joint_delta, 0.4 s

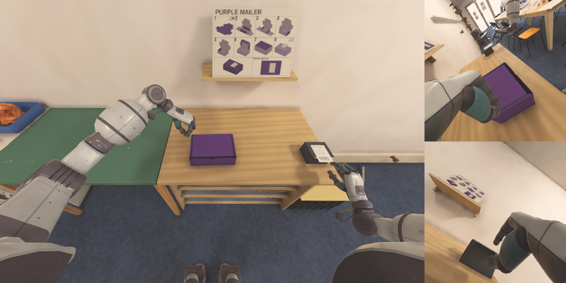R joints 16 82 -73 93 92 73 -12, 478 -612 881, 88 -1 -47, 47 -1 88, 15, tips 21 33 153, 23 83 155, 8 55 93. L joints 51 37 -44 91 84 -79 -53, 653 140 960, 0 1 -100, -3 100 1, 0, tips 21 -51 153, 30 -64 155, 6 -62 153. Torso joints 567. Base. Head 0 50. Camera 107 0 1542, 64 0 -77, 0 -100 0

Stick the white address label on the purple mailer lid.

R511489509487498480500501t500500500i500500500m500500500 L500499500499500500500500t501491497i500508497m500501499 B500500500
